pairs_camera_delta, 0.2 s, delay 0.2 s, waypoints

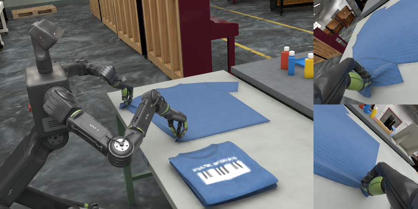R 92 127 1708, 10 92 39, 95 -21 25, 0, tips 12 39 125, 21 51 126, 2 51 126, -13 47 121, -27 49 109. L -152 -11 2092, 9 92 38, -66 34 -67, 0, tips 16 -38 125, 23 -52 126, 5 -52 126, -12 -47 122, -27 -49 110. Base. Camera 1611, -9 -92 -39

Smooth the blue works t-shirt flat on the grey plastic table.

R: position x=-1 y=-8 z=-3 rotation rx=+0.3 ry=+0.4 rz=+0.3 grip=+1 thumb thumb_x=+7 thumb_y=+35 thumb_z=-18 index index_x=-2 index_y=-21 index_z=-10 middle middle_x=+3 middle_y=-9 middle_z=-6 ring ring_x=+0 ring_y=+1 ring_z=+1 little little_x=+0 little_y=+0 little_z=+0 | L: position x=-1 y=-7 z=-3 rotation rx=+0.1 ry=+0.4 rz=+0.2 thumb thumb_x=+4 thumb_y=-37 thumb_z=-19 index index_x=-4 index_y=+21 index_z=-10 middle middle_x=+0 middle_y=+10 middle_z=-6 ring ring_x=+0 ring_y=-1 ring_z=+0 little little_x=+0 little_y=-1 little_z=+0 | base forward=+0 left=+0 turn_left=+0.0
